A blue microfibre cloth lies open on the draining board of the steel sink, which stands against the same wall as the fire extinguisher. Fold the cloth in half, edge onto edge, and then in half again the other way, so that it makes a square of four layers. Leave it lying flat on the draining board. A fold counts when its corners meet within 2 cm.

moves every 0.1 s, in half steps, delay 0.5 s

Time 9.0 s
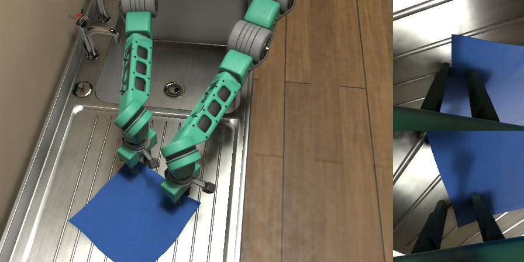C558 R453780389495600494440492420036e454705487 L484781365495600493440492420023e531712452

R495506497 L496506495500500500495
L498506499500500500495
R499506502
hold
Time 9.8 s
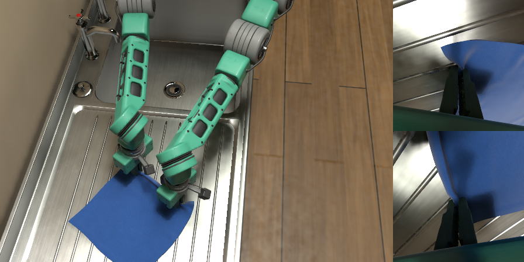C558 R451782386495600493440491421005e453702484 L482782362495600493440491421006e529707449

R504498509 L505496507
R507488516 L508488514
R514480524 L515480522
R520474530 L519474527
R525474537 L525474537
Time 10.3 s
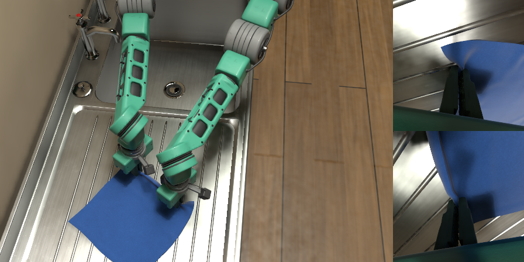C558 R451782386495600493440491421005e453702484 L482782362494600493440491421005e529707449

R531478547 L531478547
R537480557 L537480557
R544482566 L544482566
R549484573 L550484574
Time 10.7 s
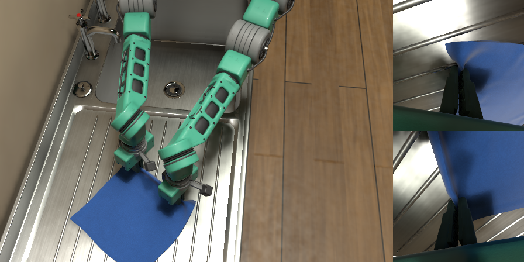C558 R453779389495600493440491421005e454707489 L484779365494600493440491421005e532713454

R554486580 L554486580
R557490587 L557490587
R557492587e510520572 L559492588e527522547
R557496587e508516568 L557494587e543534579
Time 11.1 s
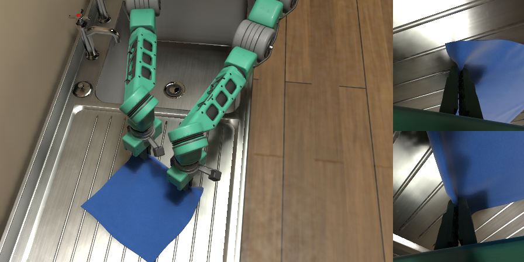C558 R460774399495600492440491421005e456714500 L490774375494600492440491421005e538722465

R551496577 L553496578
R534500551 L536500554500500500490
R513500521
L499498497
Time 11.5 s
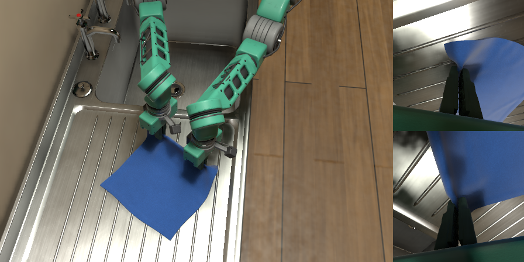C558 R471771415495600492440491421005e459721515 L502772391494600493440491421005e547729480

hold
hold
hold
hold
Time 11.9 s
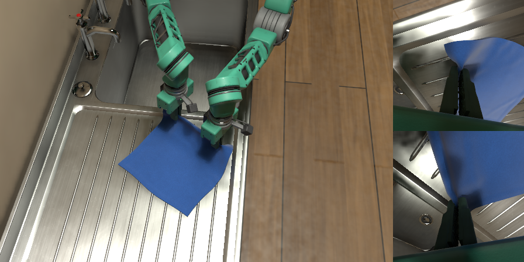C558 R480771429495600493440491420005e460723524 L511771405494600493440491421005e553733491

hold
hold
R486482481 L486482481
R470464460 L470466460
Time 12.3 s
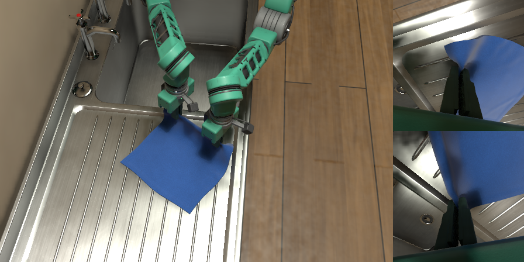C558 R479771429495600493440491421005e460723523 L510771404494600493440491420004e553733491

R454458438 L456458439
R448470432 L450468433
R448486432500498500500 L448486432500498500500
R448496430 L448498430
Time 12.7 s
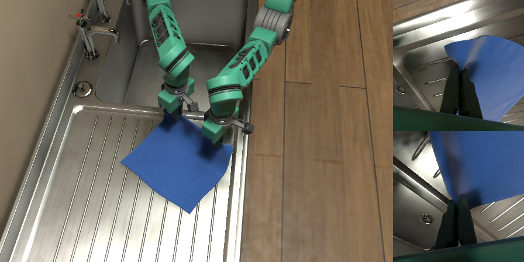C558 R479771428495600493440491420005e460722522 L510771404494600493440491420004e552733489

R446510429 L449512431
R450524433 L452522434
R458536444 L458536444
R464540453 L464540453
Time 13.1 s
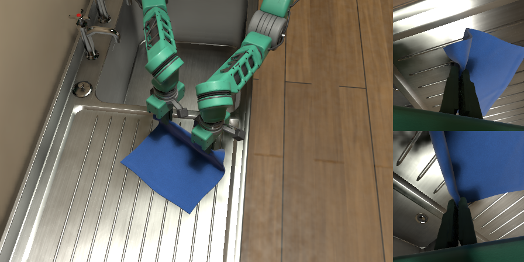C558 R470764417495600494440492420005e458717511 L501764392495600493440492420004e544726476

R475542468 L475544468
R484538480497498501510 L484538480497498501510
R494526490 L495526493
R499512497500500500500 L499512497
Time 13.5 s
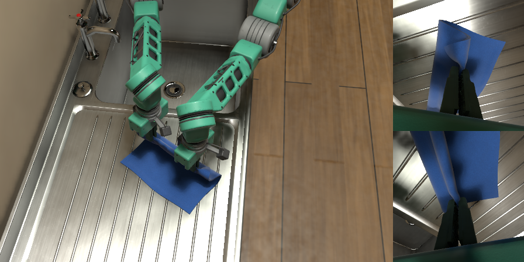C558 R460767403495600494441492420005e456712500 L491767379495600494441492420004e537719464

hold
hold
hold
hold
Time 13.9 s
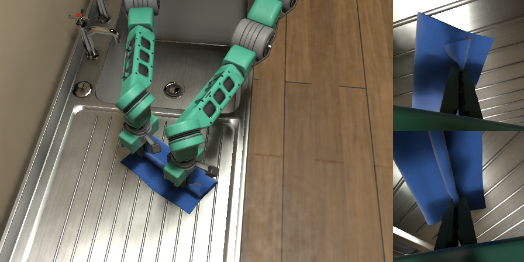C558 R455774397495600493441491420005e454711495 L486774373495600493441492420004e534717460

hold
R497492496500500500531 L497492496500500500532
R496486495 L496484495
R492484489 L491484491
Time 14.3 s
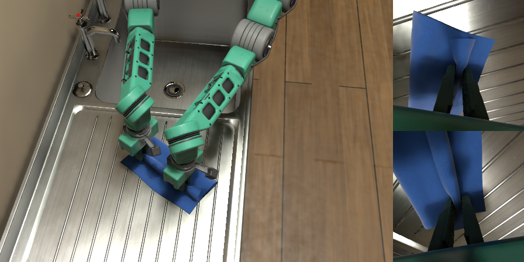C558 R455775396495600493441492420015e454711495 L486775372495600493441491420015e535718460

R491486488 L491488488
R489480487 L491484488
R490470490500500500533 L491470488500506500500
R491456495 L495470493500528500500
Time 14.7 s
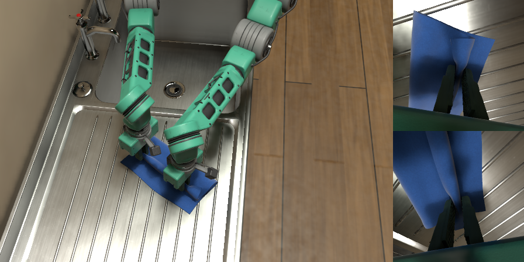C558 R455774396495600493441492420015e454710495 L486774372495600493441491420015e534717459

R493446505500500500520e497482505 L499474497499552502500e498496495
R488442518e496490516 L505480498499568502500e503502490
R478446531500500500506 L508482498499574502500
R467450543 L510484494499578502500
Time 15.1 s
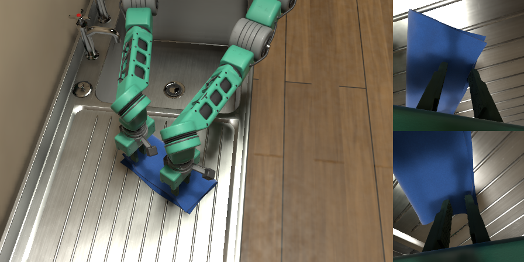C558 R452769394495600493441491420033e454707492 L484770370495600493440491420046e533714457

R458456555500500500503 L513486493502580501500
R448466569 L518492492502580501500
R439474581e480514564 L522494489499580502500e504494489
R430482594 L526500490499578502500e510492483
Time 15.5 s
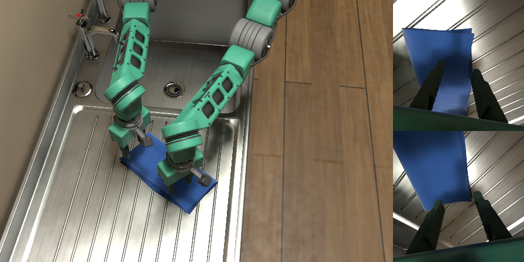C558 R450758397495600493441491420057e452706495 L484765369491600495413490453047e533713455

R422490603 L529502489499576502500
R416498609 L532504484501572503500
R421504605 L531506485499566502500
R447504571 L522504489499542502500
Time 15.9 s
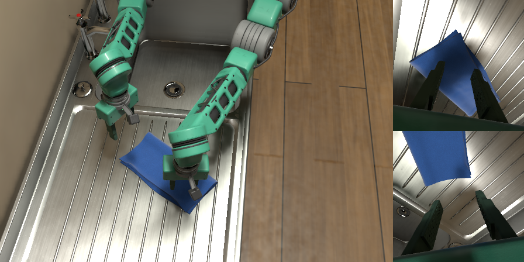C558 R440750410495600492441490420060e449710507 L488763367489599501401489507047e534711451

R476502530
hold
hold
hold
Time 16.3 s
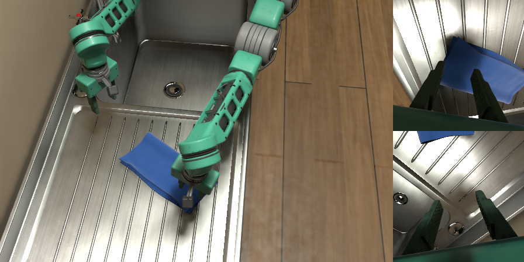C558 R424749431495600492441490420060e446714525 L494764364490599507417488554047e536708447

L507520516
L515540527
L518554529501500498500
L511550517
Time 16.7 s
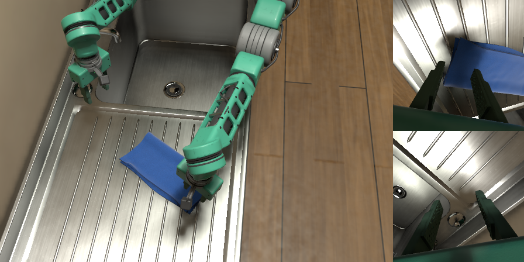C558 R421749434495600492441491420060e446714527 L495764364490599507421487560047e536707447

L504544505
L502542501
L502532501
L500520500500500500488
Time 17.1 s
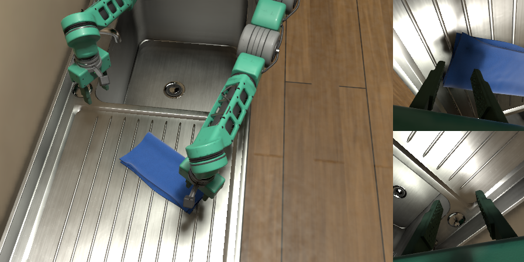C558 R421750435495600493441491420060e446714527 L497771368490599508421488560047e538713451

L497510501
L496508503500500500477
L494510506
L490512510500500500465
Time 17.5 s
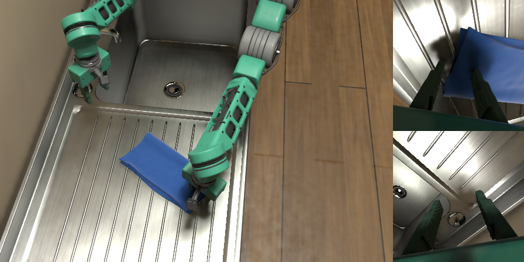C558 R421749435495600493441491420060e446714527 L498779369491599508421488560047e539716452

L489512512
L489510512500500500490
L490510510500500500490
L490510510500500500491
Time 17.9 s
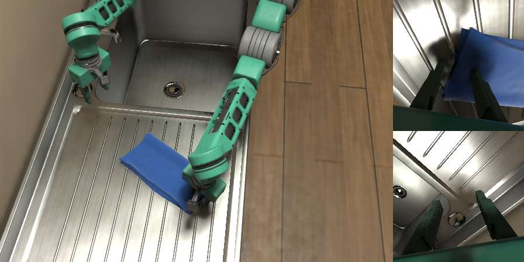C558 R421749434495600493441491420060e446714527 L498780368491599507421488560043e539716452

L492508510500500500494
L494510510502500501492
L497512510503500499490
L499510506501500498490
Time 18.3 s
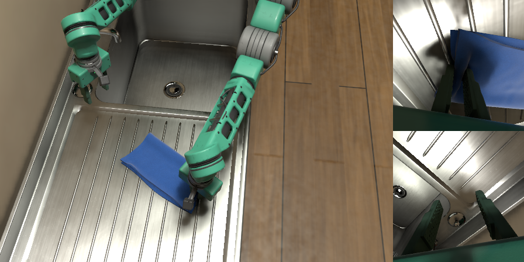C558 R421749434495600493441491420060e446714527 L495781370490599507421488560012e538717453

L503510504501500498493
L502510505500500500493
L503508504500500500493
hold
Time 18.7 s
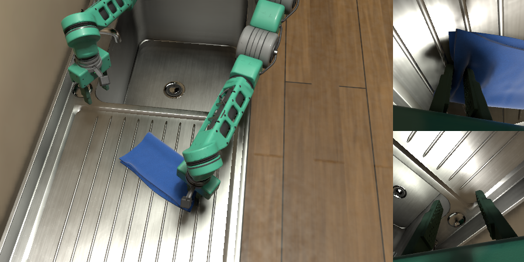C558 R421749434495600493441491420060e446714527 L494781371490599507421487560013e537717454

L503510504501500498494
L503508504
hold
hold
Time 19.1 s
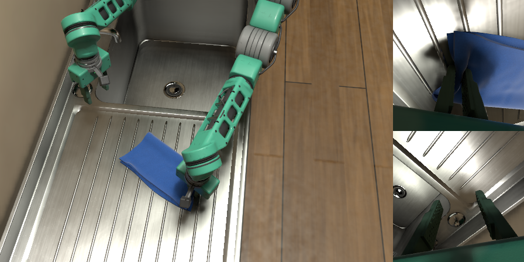C558 R421749434495600493441491420060e446714527 L494781371490599507421488561012e538717454

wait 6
L498488508499500497500
L490466513497500494500
L477446521495500493500
L465436526497500494500
L454440534497500494500
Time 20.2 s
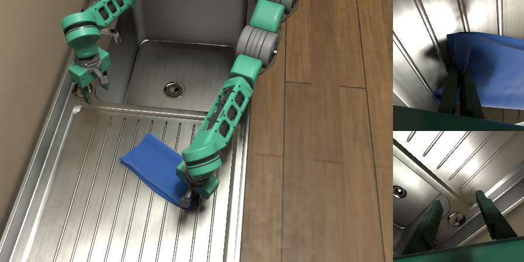C558 R421749434495600493441491420060e446714527 L494781371490599507421488561007e537717454

L445450541497500494500
L436464549497500494500
L432478552497500494500
L430492552497500494500
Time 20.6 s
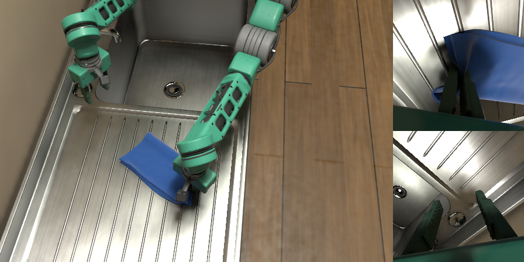C558 R421749435495600493441491420060e446714527 L491773374493600505421492561007e535718457

L431506553496500495500
L433516550496500495500
L441524545497500494500
L449530538495500493500
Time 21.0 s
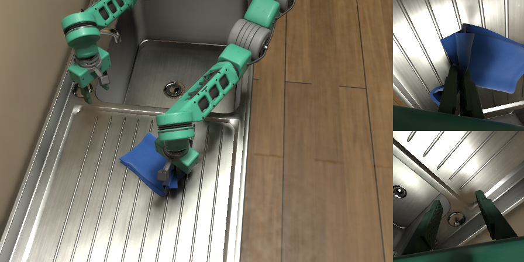C558 R421749435495600493441491420060e446714527 L479764383498600502421497561007e530717461

L459534532494500494500
L471534523496500495500
L481530514496500495507
L491518504
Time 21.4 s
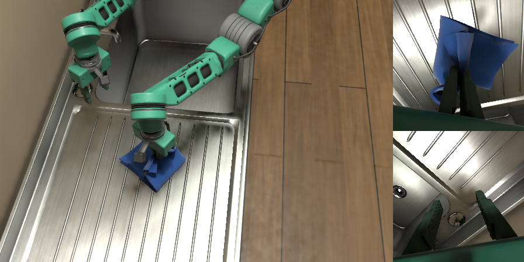C558 R421750435495600493441491420060e446714527 L466766394501600499421502561007e524717466

hold
L500502500
hold
hold
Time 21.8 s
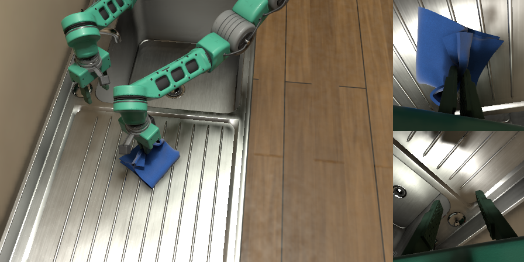C558 R421750435495600493441491420060e446714527 L458772400506600496421507561007e521718469

L500498500500500500532
L496492503
L493486505
L489486508
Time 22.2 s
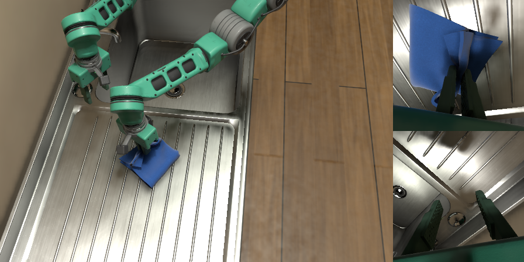C558 R421749435495600493441491420060e446714527 L457774400507600495421509561014e520719469

L488486509
L488480509
L492470510500500500536
L523464513503500504500
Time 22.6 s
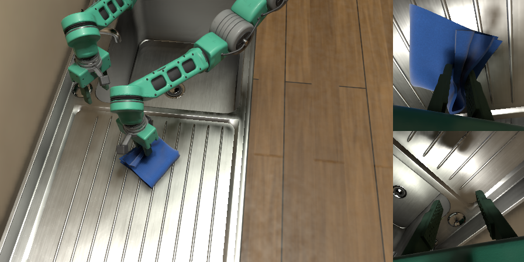C558 R421749435495600493441491420060e446714527 L457773400507600495421509561031e520718469

L555468517507500508500
L576492519509500509500
L575520517508500507500
L549546511505500503500
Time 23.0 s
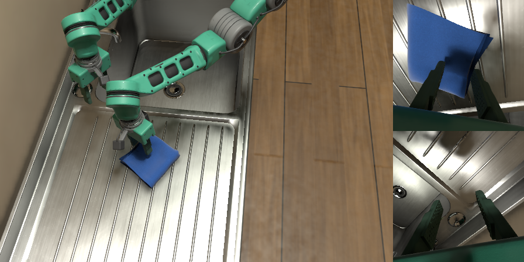C558 R421749435495600493441491420060e446714527 L454769402507600495421509560046e519717470

L520556504503500502500
L504550500
L500538500
L500520500
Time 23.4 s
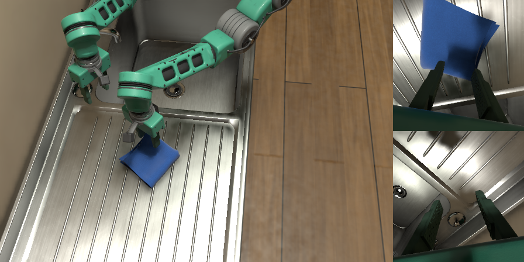C558 R422750435495600493441491420060e446714527 L465765405501600498421502561054e529723474

hold
hold
L504476505
L508444507
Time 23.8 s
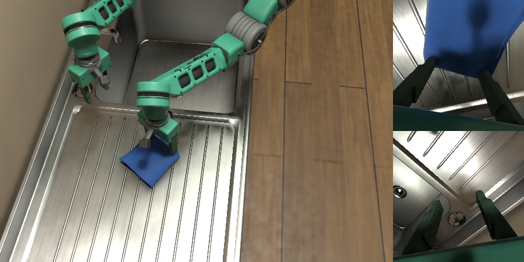C558 R421749435495600493441491420060e446714527 L469775406500600500421500561082e531727476

L513422510
L521418512
L531422518
L542432523
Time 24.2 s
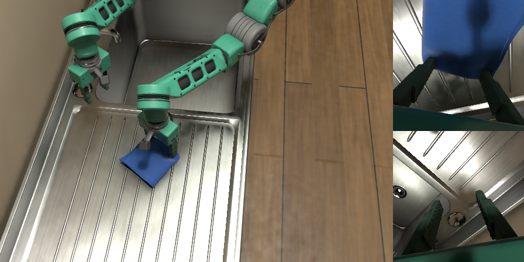C558 R421750435495600493441491420060e446714527 L469775406500600500421500561082e531727476

L551448531
L558462535
L562476537
L559486533
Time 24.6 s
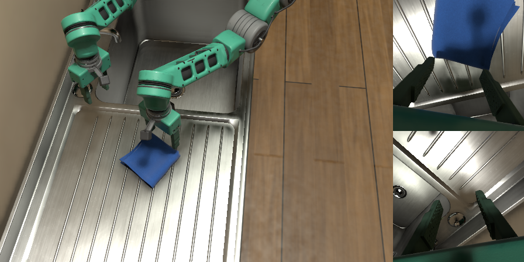C558 R421749435495600493441491420060e446714527 L472760408500600500421500561082e533724477

L538496521
L516498509
hold
hold
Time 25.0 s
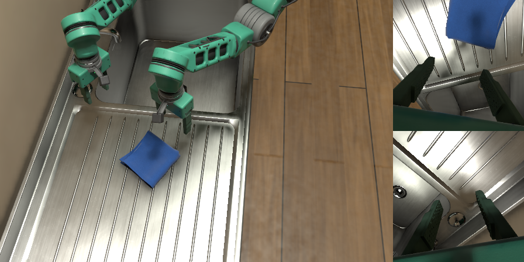C558 R421749435495600493441491420060e446714527 L483750414500600499421500561082e540722483

hold
hold
L457508483498500499490e473488478
L412516465499500497481e446476456
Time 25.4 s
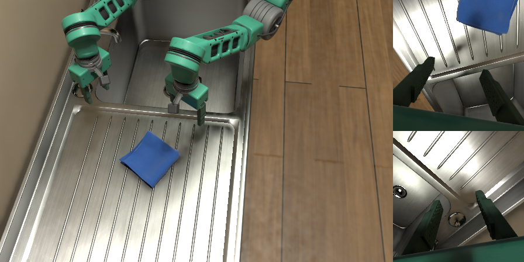C558 R421749435495600493441491420060e446714527 L489749418500600500421500561082e543722487

Re500498500 L388522454e430474445
L388526454497500498471
L399536460
L408542465494500499468
